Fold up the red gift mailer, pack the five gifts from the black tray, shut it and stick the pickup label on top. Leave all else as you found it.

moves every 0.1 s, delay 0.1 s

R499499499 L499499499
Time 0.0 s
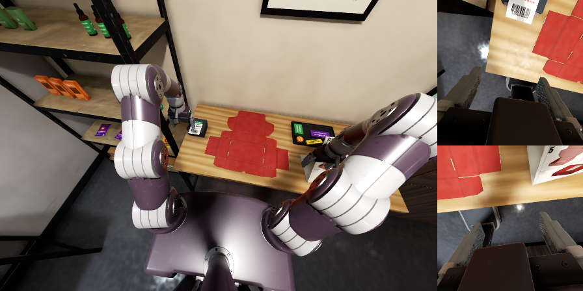C558 R612663319500600500599500488094e581552287 L452658374500600500599500488094e454557320

R484503497 L504504488
R460509495500500501496 L510511470500500499496
R446512495 L513515456500500498500
R444511495501500502500 L514517452500500498500
R444510496 L514517452500500498500
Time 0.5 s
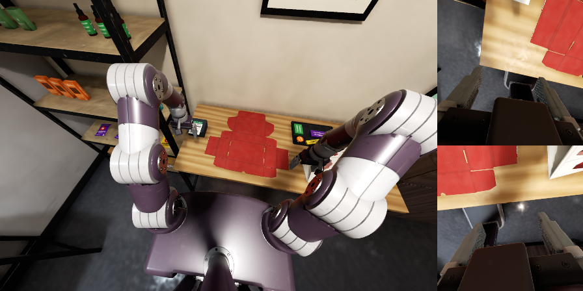C558 R595667318499600500599501488090e575551288 L457663360501600500599499488090e456554315

R444512496501500502496 L515516454499500498496
R444513494500500503500 L516516455
R444513493500500503500 L515517455500500498500
R445513493501500503500 L515518455500500498500
R444512495 L516519456499500498500
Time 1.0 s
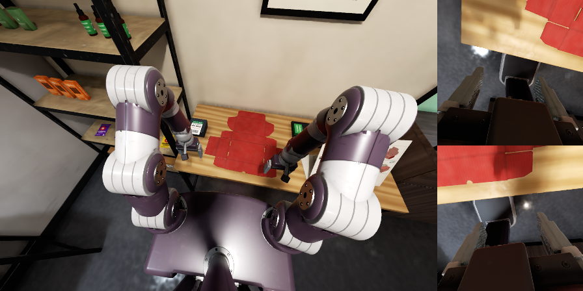C558 R562675315497600500599504488086e559552293 L466674334504600500599496489086e461552308

R459508497 L512514467
R481503498500500502503 L505505485500500499503
hold
R500498500500499502495 L501499500499500499495
hold
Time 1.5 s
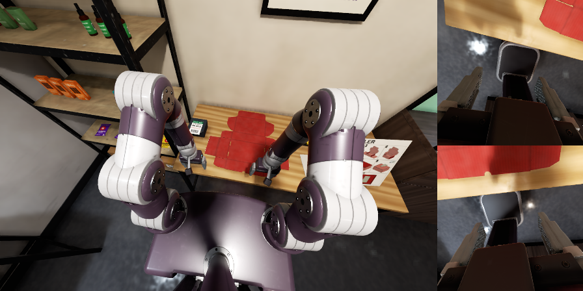C558 R551678314495600500599505489084e553553295 L470678325506600500599494489084e463553307

hold
hold
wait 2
L500499499
R500499499 L500498498
hold
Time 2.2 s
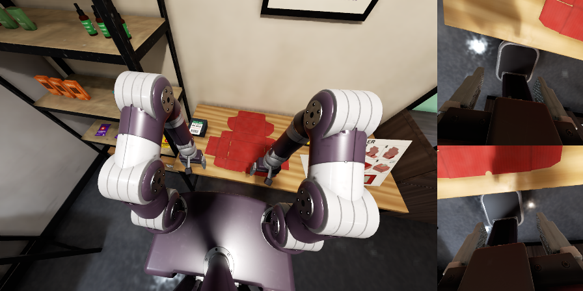C558 R551677314494600500599506489084e553553295 L470678325506600499599494489084e463554307

hold
hold
B504497498
B514491493
B527483486
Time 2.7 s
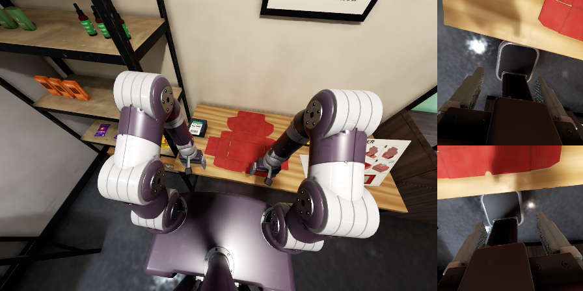C557 R552677315494600501599506489084e554553295 L470678326506600499599494489084e464553307

L504501504500500501500 B538476481
B544472478
L503500503 B544471477
B540474479
B531481484
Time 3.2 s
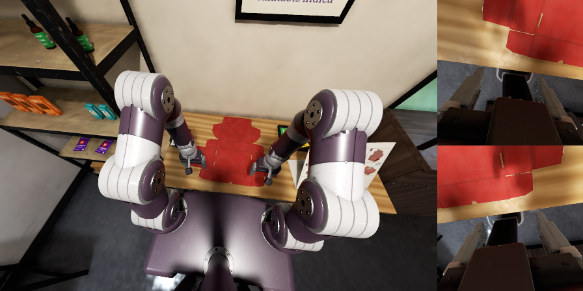C558 R551678314494600500599506489084e550553291 L469678325505600499599495489084e460553303

B518489491
hold
hold
hold
hold
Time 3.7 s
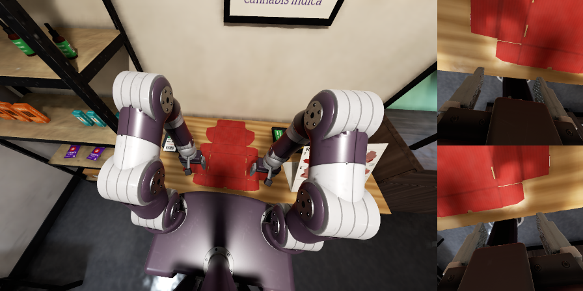C557 R551677314494600501599506489084e553553294 L470677325506600500599494489084e464553307

hold
hold
R500499499
hold
hold
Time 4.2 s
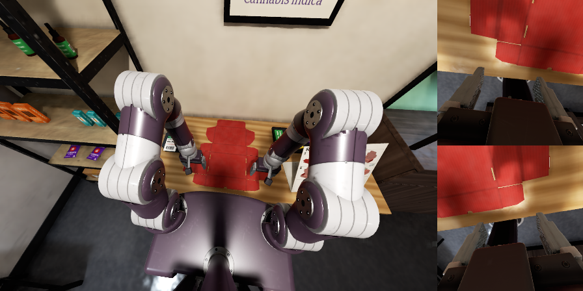C558 R551677314494600500599506489084e553553294 L470678325506600499599494489084e463553307

hold
R500501500 L500501500
R500507500e500508500 L500507500e500508500
R500516499e500516500 L500516499e500516500
R500523498e500523501 L500523498e500523501
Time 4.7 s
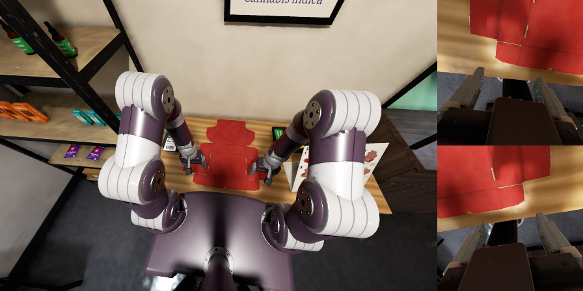C558 R551678315494600500599506489084e553552295 L470678325506600500599494489084e463553307

R500525498e500525502 L500525499e500525502
R500524499e500525501 L500524500e500525501
R500522499e500523500 L500522499e500523499
R500517499e500518497 L500517499e499518497
R500508499e500510496 L500508499e499510497
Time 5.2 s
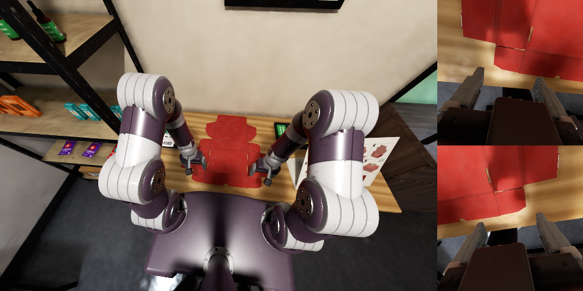C558 R551678314494600500599506489084e553554295 L470679325506600500599494489084e463554307

hold
hold
hold
hold
R500518501 L500517499
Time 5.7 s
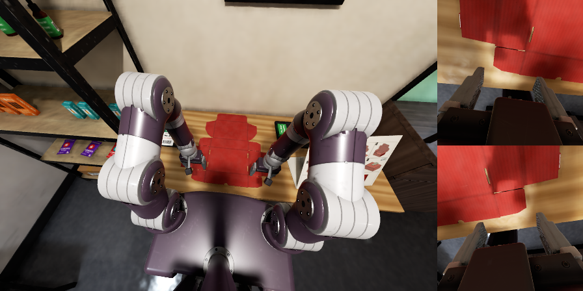C558 R551678314494600500599506489084e553553294 L470678325506600500599494489084e463554307

R499537502 L500535498
R499544502 L499542499
R499541501 L499539499
R499533499 L499532498
R499524499 L499524498
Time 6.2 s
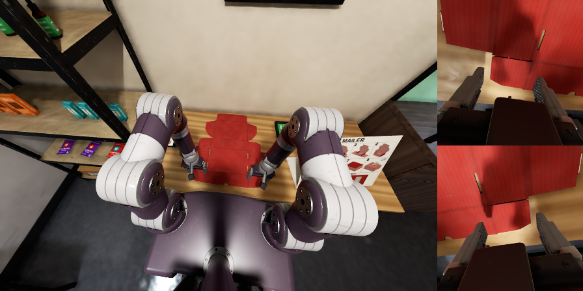C558 R551699315494600500599506489084e553573301 L470698325505600499599494489084e464572311

R499512500 L499512499
hold
L500500500
hold
hold
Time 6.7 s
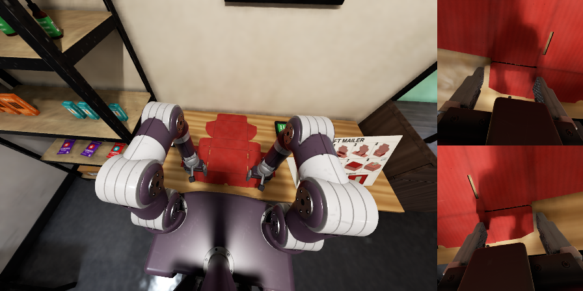C558 R551702315494600500599506489084e553576301 L469702325506600500599494489084e464576311

R500502498 L500502498
R499505498 L501505496
R498505499 L502505497
R497504499 L502504498
R495502500501500500500 L504502498
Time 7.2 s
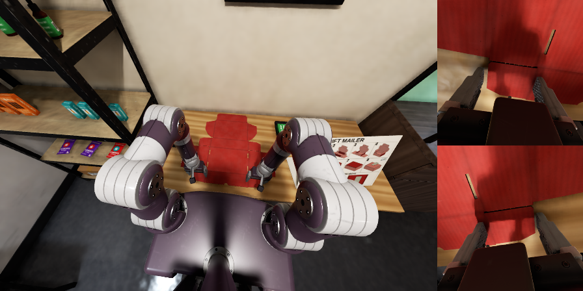C558 R550704315494600500599506489084e553578301 L470704324506600500599494489084e464578311

R493501500 L506501498
R494500501 L505500499
R496498502 L502498500
R496494502 L502496500
R497491500 L503493500
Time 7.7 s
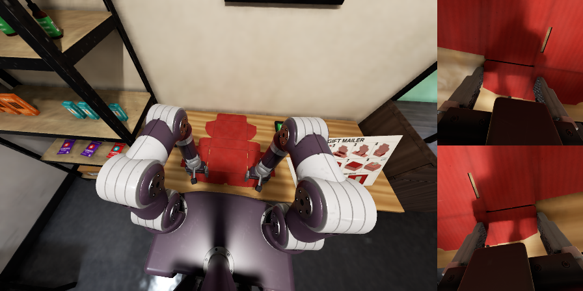C558 R549703315496600501599504489086e551578302 L471703324504600500599496489086e466578311

R497490500 L504490499
R497492500 L503490499
R501498500 L500496499
R504504499 L496503500
R503508499 L497508500
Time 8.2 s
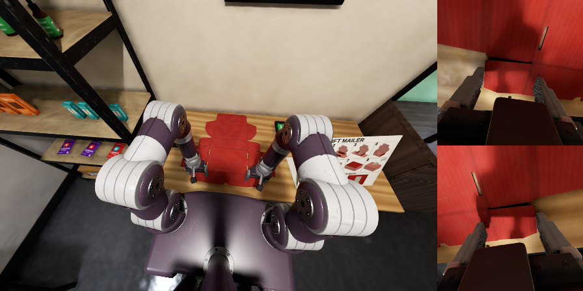C558 R549701315495600501599505489084e551575301 L471701324505600500599495489084e466575311

R501509499 L499509499
R498505500 L502505498
R495500500 L504500498
R495500501 L505499499
R495498501 L505498500
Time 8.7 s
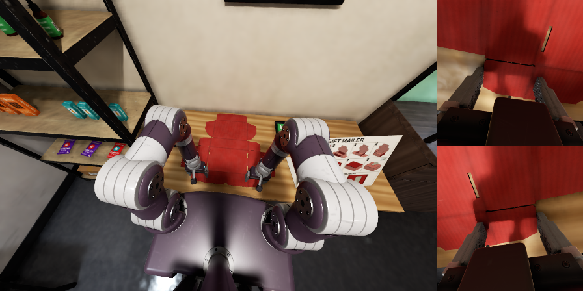C558 R549704315495600501599505489086e551578302 L471704324505600500599495489086e466578311

R494494501 L505494500
R494489500 L506489499
R492483501 L509484498499500498507
R489480502 L512480499
R483478502500500502506 L517477499
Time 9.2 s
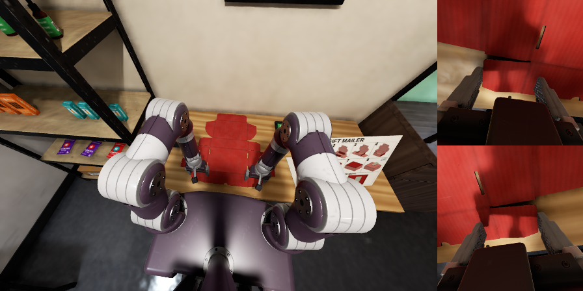C558 R548697316497600501599503489088e550571303 L473697324503600500599497489088e468571312

R478479502500500503490 L521477498499501496490
R475485503 L524483498499501496500
R472489514501500507466 L526491498498499495463
R498495513503500502500 L499501504500500499500
L517494516498501490518
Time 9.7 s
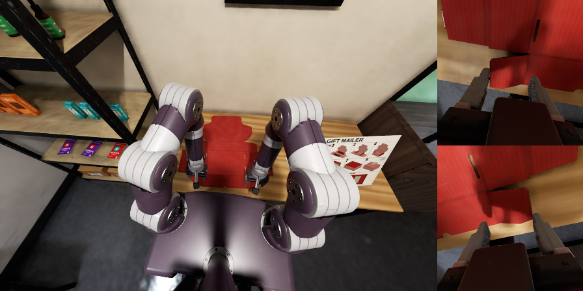C557 R547694309506600498599494489056e543567310 L469694314488599498599512489058e477568319

hold
L508493510
hold
B499498504
B496491517
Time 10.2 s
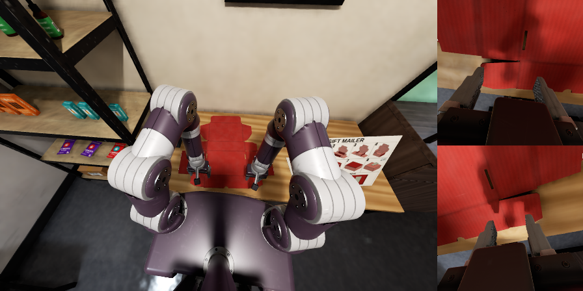C558 R544692314501600502599499489050e544565305 L475692320499600499599501488085e473566314

B492483531
B490479537
B491483531
B496492516
hold
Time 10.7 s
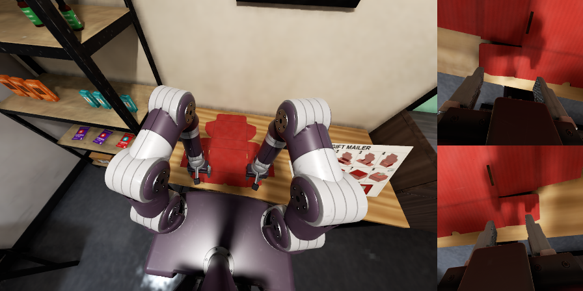C557 R543692315500600502599500489050e543565305 L474692320499600499599501488085e471566314

hold
hold
hold
hold
hold
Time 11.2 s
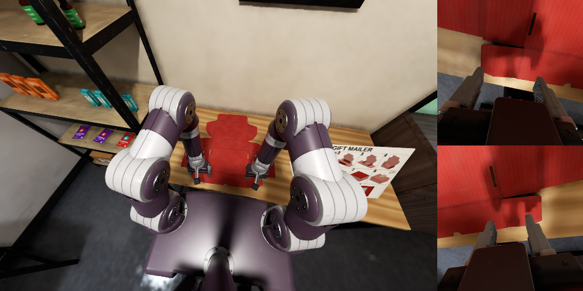C558 R544692314500600501599500489050e545565304 L475692319500600499599500488085e472566312

hold
hold
R504500500495500503517 L497499502495500499500
R509501499490500505534 L495498505489500497500
R511502501488500506500 L494500508487500496500
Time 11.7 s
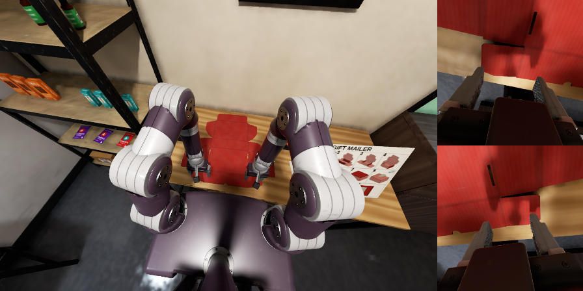C557 R546692315496600494599503489084e548566309 L474692321502600491599497488085e471566319

R510502501490500507500 L493501508489500496500
R508502501500500507500 L494501506499499494500
R507502500510501506500 L495502504510498491500
R506502499515502505500 L495503502515498490500
R503507500511502505500 L496506500511499492500
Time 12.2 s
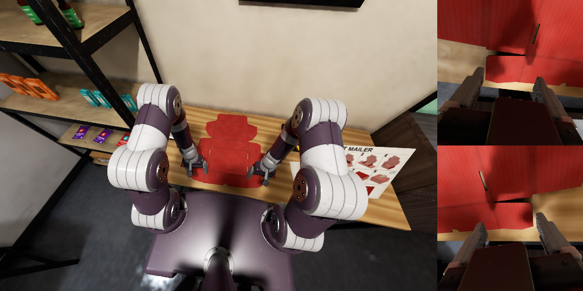C558 R550694315484599498598516488084e557569301 L471693324516599494598484489085e460569313

R500512500505501505500e507516491 L499511499504500494500e491514491
R500514501 L501513501
R501512502 L501512502
R500507500 L500507500
hold
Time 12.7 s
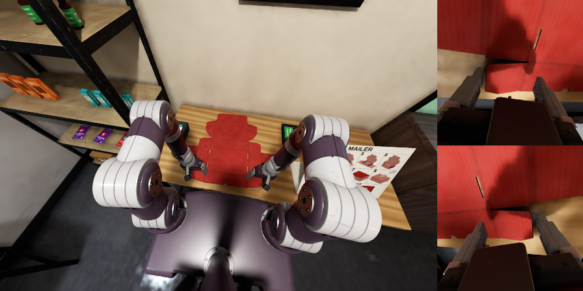C558 R550699315479598502597521488084e559574299 L471699324521598498597479488085e458574310

R500499497
hold
hold
hold
R500499500
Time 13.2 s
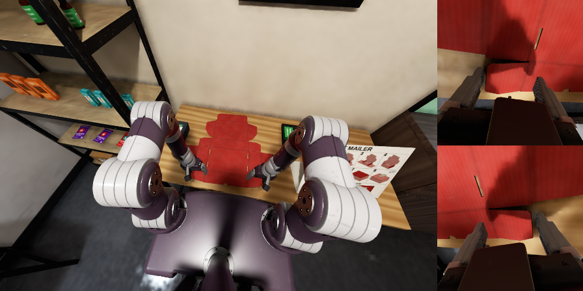C558 R550699316479598503597521488084e559575299 L471699325521598498597479488085e458574311

R500499500 L500499500
hold
hold
hold
R500503499 L501503498
R499507498 L503506497
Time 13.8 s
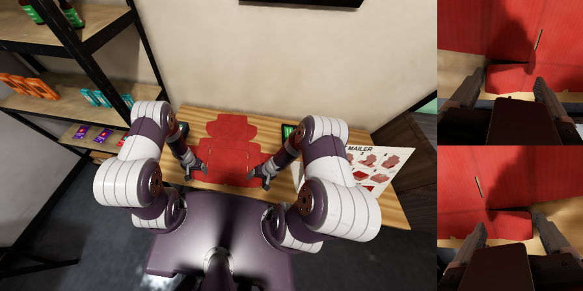C558 R550699316480598503597521488084e559576300 L471699325521598498597479488085e458575312

R496505498 L506505498
R493500499 L508501498
R494495499 L506495498
R495491499 L504491498
R493487499 L506488499
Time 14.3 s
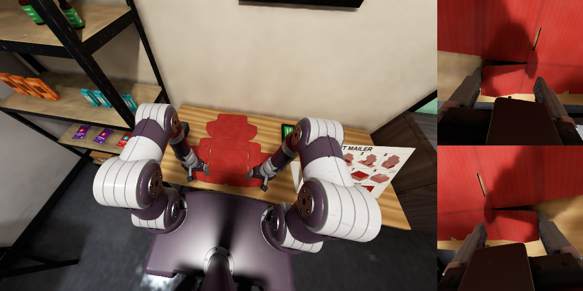C558 R549701316480598503597520488084e558576299 L473700324520598498597480488085e460575311

R490484500 L508485499
R487482502 L511483498
R485481503500500501490 L514483497499501499489
R483483502 L516484497
R481487501500500501468 L518486497500500499475
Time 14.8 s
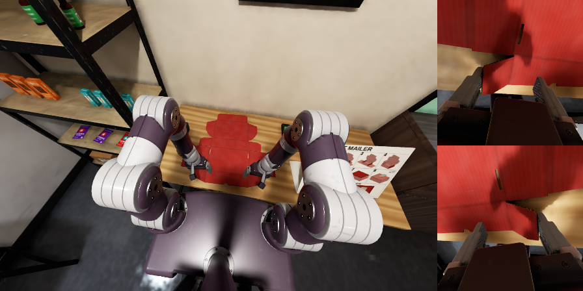C558 R543691317480598503597520488074e552567298 L479691324520598498597480488074e465566309

R480493501 L520492497
R479498501500500501476 L520498496500500499477
R481503502 L519503496
R484508502 L518506498
R483512502 L519511498
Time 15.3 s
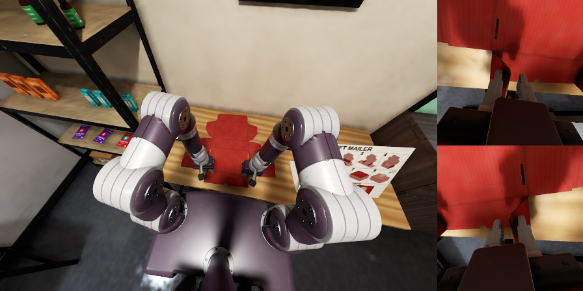C558 R532690318480598502597520488026e545567298 L489690323520598498597480488027e472567307

R481514502 L519516497
R484517502 L516518497
R489517502 L511516498
R493515501 L506514498
R496513500 L503513498
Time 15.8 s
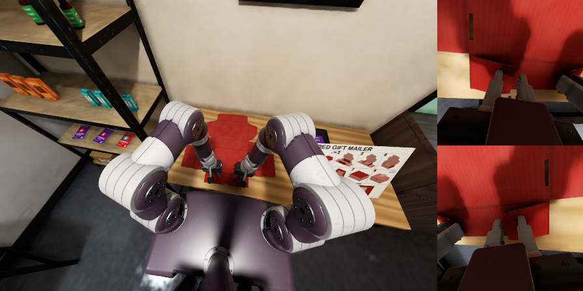C558 R524699319480598502597520488026e540576300 L497698322521598497597479488027e478576308

R498509499 L501509499
R498506498 L500505500
L500505500
R500503498499499501503 L499502500499500500503
R508483497 L491482500
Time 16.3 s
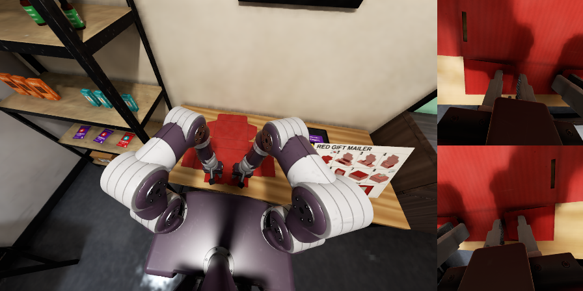C557 R524701320480598503597520488026e539578301 L498701322520598498597479488027e478577309

R501500501500500500500 L500500500
R501500501500500500497
hold
L501500501
hold
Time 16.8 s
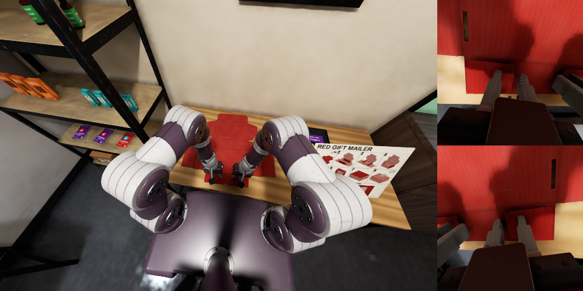C558 R524701319480598503597520488026e539577301 L498701322520598497597480488030e478577308

R501496499501500500505 L499496501501500500503
R508477497501500501500 L491477503
R517456496500500501528 L482457505501500499527
R524450499 L476451510
R527456507499500499507 L474458516500501501507
